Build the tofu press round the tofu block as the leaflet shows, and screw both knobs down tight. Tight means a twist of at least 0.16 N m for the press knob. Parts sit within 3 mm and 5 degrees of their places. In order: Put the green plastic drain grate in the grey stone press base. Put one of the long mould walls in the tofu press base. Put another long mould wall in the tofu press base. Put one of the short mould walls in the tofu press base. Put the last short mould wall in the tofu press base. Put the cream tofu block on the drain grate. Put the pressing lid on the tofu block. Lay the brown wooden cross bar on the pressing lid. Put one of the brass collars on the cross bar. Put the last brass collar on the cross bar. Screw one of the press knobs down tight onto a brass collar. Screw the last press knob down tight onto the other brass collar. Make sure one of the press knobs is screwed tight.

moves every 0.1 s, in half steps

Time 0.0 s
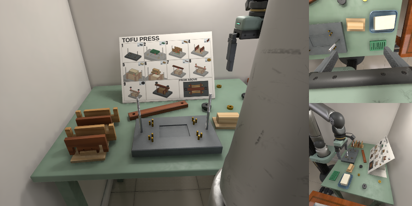C530 R564543365499600500600501502110e530469283

hold
R502504499
R508508494
R515518487
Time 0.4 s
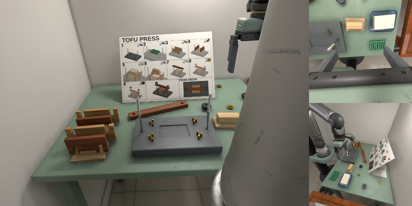C530 R565544364499600500600501502110e530469283

R523530483
R533546475
R541558465
R545564459
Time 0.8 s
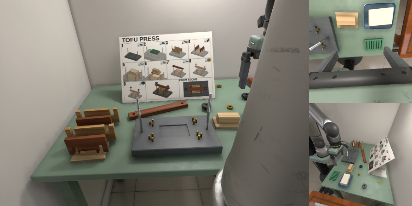C530 R573555358498600500600502502110e531469282

R545566459
R547564460
R549562456
R542566463
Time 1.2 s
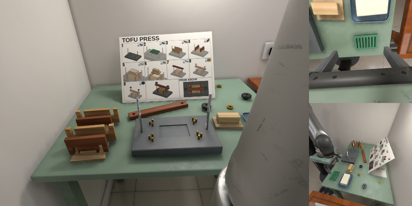C530 R582568349498600500600502502110e535470283

R533570473500502498500
R520568484
R510560494
R504544501
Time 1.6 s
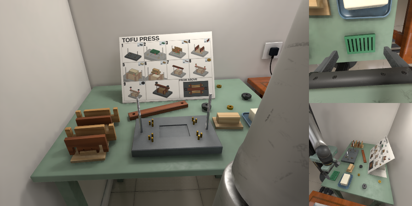C530 R587583345499600500600501501110e541472287

R500528502500500500500
R498514500
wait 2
R500500500
R500504502
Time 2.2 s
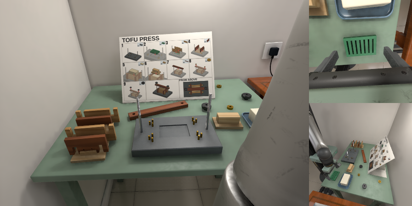C530 R587587345499600500600501501110e543473289

R500508502
R500514500
R500518498500500500496
R500524498
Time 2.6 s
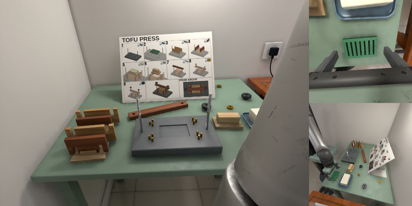C530 R587590345499600500600501501106e545474290

R500526500
R500526500
R502522500
R501516502
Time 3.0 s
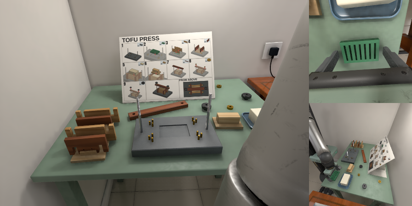C530 R587595345499600500600501501106e547475293

R500510502500500500503
hold
R500500500500500500495
hold
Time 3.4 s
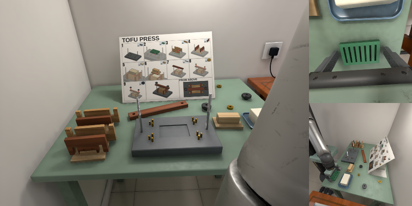C530 R587596346499600500600501501105e548476294

hold
hold
hold
R500500500500500500495
hold
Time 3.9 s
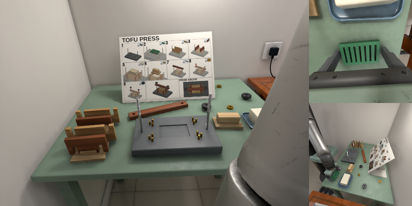C530 R587596346499600500600501501099e548476294

R500500500500500500495
hold
R500500500500500500495
hold
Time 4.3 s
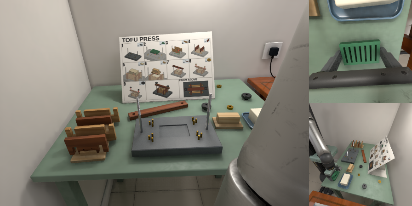C530 R587596346499600500600501501089e548476294

R500500500500500500495
hold
R500500500500500500495
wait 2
R500490500
R498478500
R498462500
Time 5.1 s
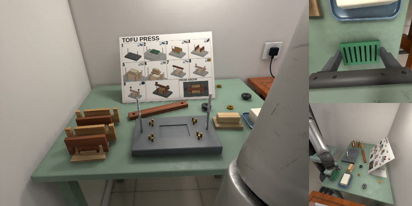C530 R587594346499600500600501501089e547475292

R498446501
R496428501
R492416500
R485412501
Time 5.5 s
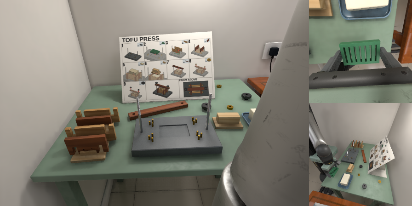C530 R586579346499600500600501501089e539471286

R481414504
R466422506
R450432511
R439442516
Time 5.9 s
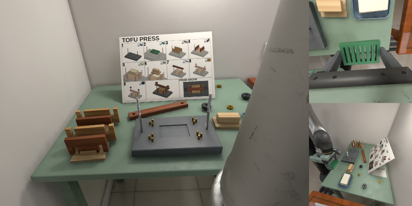C530 R578561347499600500600501501089e530468279

R430450518
R424458519
R422464518
R416474515
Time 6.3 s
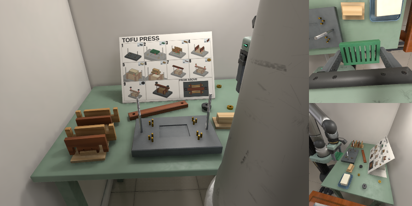C530 R564552351499600500600501501089e523467274

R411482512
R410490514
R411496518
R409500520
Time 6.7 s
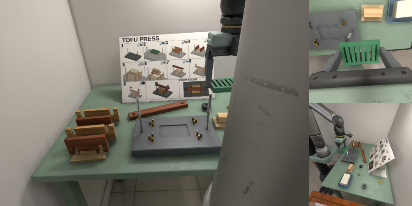C530 R544549354499600500600501501089e518467271

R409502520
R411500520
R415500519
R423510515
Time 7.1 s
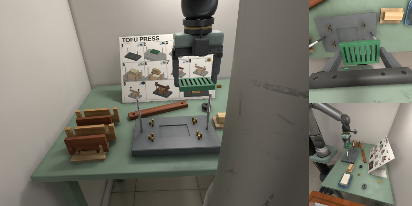C530 R522549359499600500600501501089e518467272

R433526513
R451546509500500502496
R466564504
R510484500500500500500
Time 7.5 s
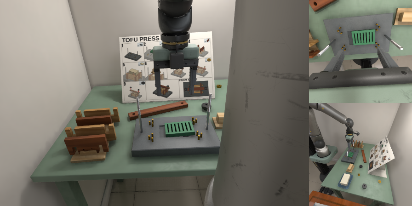C530 R510559361499600499600501501080e519468278

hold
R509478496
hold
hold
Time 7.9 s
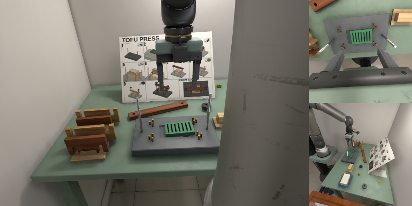C530 R513553361499600499600501501080e518467275

R500504500500500500505
R500512500500500500508
R502522500
R502530500502500500511
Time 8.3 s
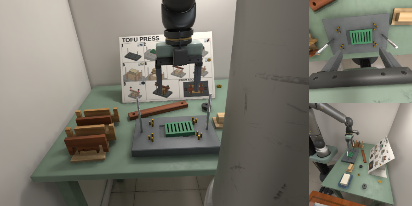C530 R513555361499600499600501501088e519467276

R502540500
R500550498500500500511
R500558500
R500562498
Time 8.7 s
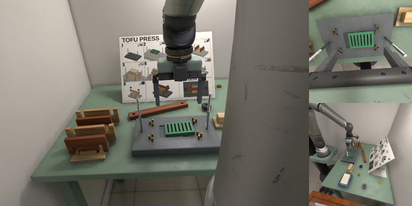C530 R513566361499600500600501501110e521468280

R500564498
R499562498
R498558500
R498554500
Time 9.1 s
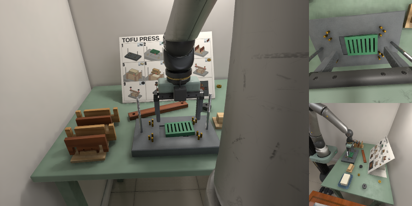C530 R513579360499600500600501501110e523469288

R500546500
R500534502
R500522502
R500514500
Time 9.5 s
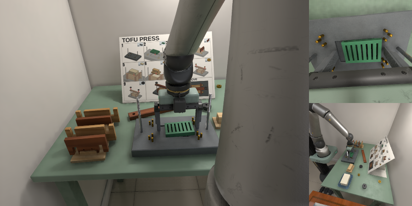C530 R513588360499600500600501501110e525471293

hold
hold
hold
R500500502
R498500501
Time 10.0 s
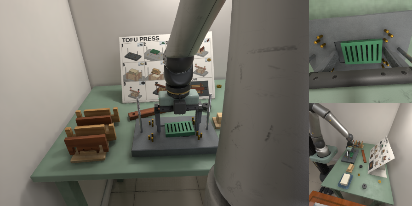C530 R513589361499600500600501501110e525471294

R494500501
R492498500
R492498500
R490500500
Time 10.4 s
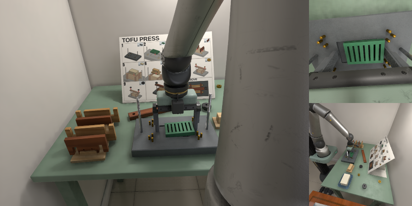C530 R512589361499600500600501501110e525471294

R490500500
R489500502
R489500502
R490500500
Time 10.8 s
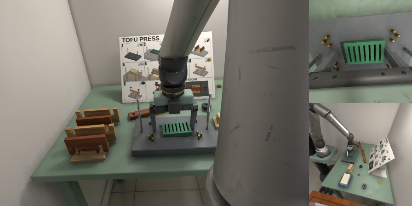C530 R509589361499600500600501501110e524471295

R492500500
R494500501
R496500501
hold
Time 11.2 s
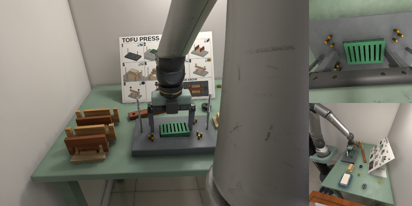C530 R508589361499600500600501501110e524471295

hold
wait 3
R499500498
hold
R498500500
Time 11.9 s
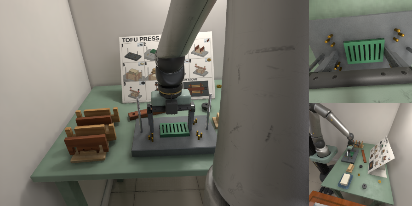C530 R508589361499600500600501501110e524471295

hold
hold
R500492502
R500480502
R503460503
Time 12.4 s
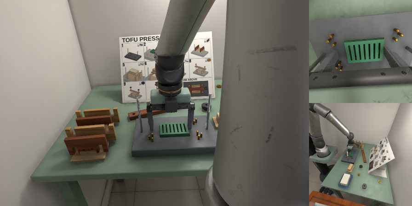C530 R507587361499600500600501501110e523471293

R506442501502498500495
R506432501500488500500
R503428503500478500495
R498426501500472500500
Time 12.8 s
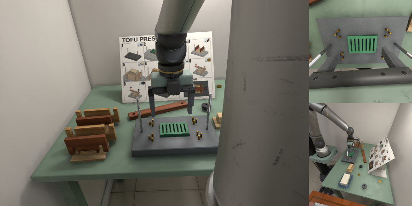C530 R508572361499600500599501510100e521469284

R490426498500468500495
R488430499498466500500
R487434501500466500495
R479444501500466500500
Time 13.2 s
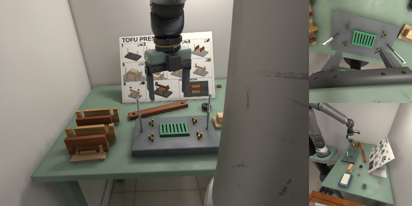C530 R506556361498600500594501535090e518467277

R469456499500466498495
R459472499500466498500
R451484497498466500495
R445494497498466500500
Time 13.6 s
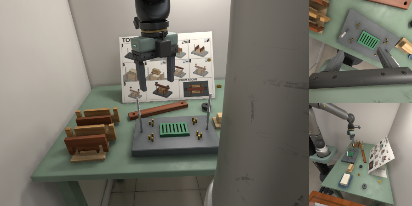C530 R497549361499600500581501559080e517467276

R442498501500466500495
R441500498500468500500
R439502498500468500495
R439504498500466500500
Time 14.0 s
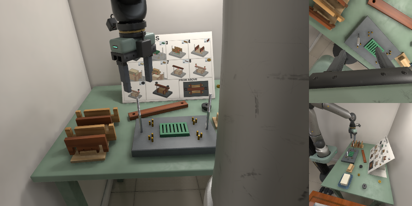C530 R484549361500600499563501577070e517468280

R439504498500466500495
R436502499500466502500
R436500499500466502495
R436498501500466500500e501508537
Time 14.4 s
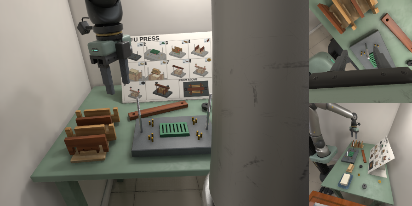C530 R470549361500600499541501591060e516469286

R436496499500466500495
R438498502500468500500
R438502500500468500495
R441506498500466500500
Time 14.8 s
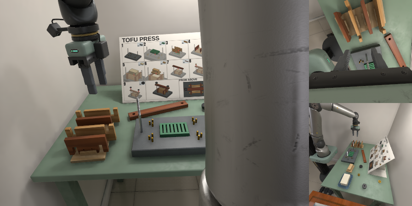C530 R456549361501600499516501599050e515472295

R445512497500466500495
R455528500500474500500
R467546500500482502495
R481564502500490502500
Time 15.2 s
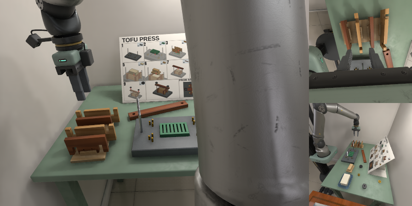C530 R446555361501600499495501600040e512475304

R491576502502496500496
R496576501
R499564498
R500544498
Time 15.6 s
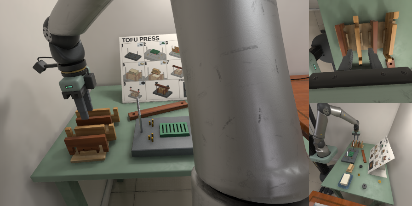C530 R444571361501600499494501600036e510478310

R500524498
R502512500
hold
hold
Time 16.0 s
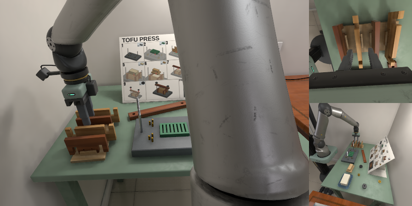C530 R445575361500600499494501600036e510479311

hold
R498502500
R495508497
R493516494498500500500
R494524492
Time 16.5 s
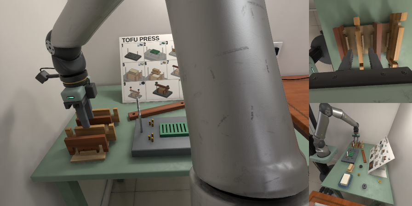C530 R444576360501600499494501600036e509479312

R495532495
R495534495
R499532498
R498528500
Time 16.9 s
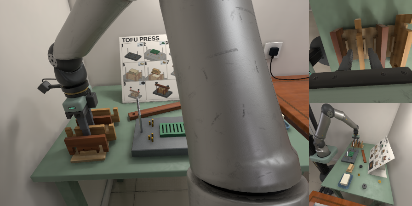C530 R443584359501600499494501600036e508481315

R498522500
R498514500
hold
hold
hold
